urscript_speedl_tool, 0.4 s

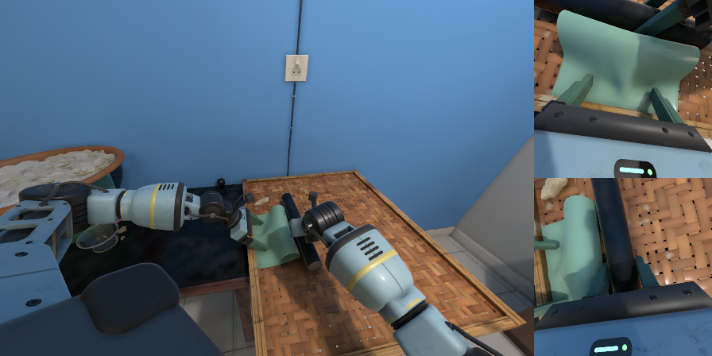R 116 494 413, -10 84 53, 99 1 16, 44. L -18 503 406, 68 72 11, 16 0 -99, 100. Camera 537, 0 55 83, 100 0 0

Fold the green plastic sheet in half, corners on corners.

speedl(in_tool([0.053, 0.031, -0.077, -0.02, 0.02, -0.02]), a=5) # right
rq_move(176) # right
speedl(in_tool([-0.003, -0.001, 0.001, 0.00, 0.00, 0.00]), a=5) # left
rq_move(24) # left
